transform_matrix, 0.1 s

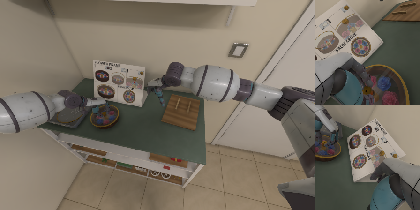R 677 -88 190, 1 0 -100, 85 52 0, 85, tips 21 -14 152, 22 128 153, 8 54 93. L 710 267 68, 1 1 -100, -74 67 0, 16, tips 21 -40 152, 33 -76 154, 8 -77 153. Base. Head -9 48. Camera 127 -13 732, 67 -11 -74, -16 -99 0
right matrix: -0.520 0.854 0.005 0.677 0.854 0.520 -0.002 -0.088 -0.005 0.003 -1.000 0.190; gripper: 0.085; thumb: 0.021 -0.014 0.152; index: 0.022 0.128 0.153; middle: 0.008 0.054 0.093
left matrix: -0.675 -0.738 0.008 0.710 -0.738 0.675 0.009 0.267 -0.012 0.000 -1.000 0.068; gripper: 0.016; thumb: 0.021 -0.040 0.152; index: 0.033 -0.076 0.154; middle: 0.008 -0.077 0.153
base: 0.000 0.000 0.000
head: -0.158 0.830

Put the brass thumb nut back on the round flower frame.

right matrix: -0.520 0.854 0.005 0.677 0.854 0.520 -0.003 -0.087 -0.005 0.003 -1.000 0.189; thumb: 0.022 -0.014 0.152; index: 0.022 0.130 0.153; middle: 0.008 0.054 0.094
left matrix: -0.814 -0.581 0.002 0.711 -0.581 0.814 0.010 0.270 -0.007 0.007 -1.000 0.067; gripper: 0.001; thumb: 0.021 -0.057 0.147; index: 0.032 -0.068 0.151; middle: 0.008 -0.068 0.150
